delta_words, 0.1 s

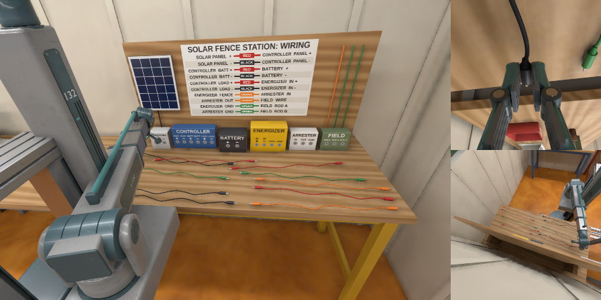R -489 615 978, -36 93 9, -25 0 -97, 11. Base. Camera 673, -3 54 84, 100 5 0

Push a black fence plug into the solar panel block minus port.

R right 15 up 24 away 2 cw 12 close 11
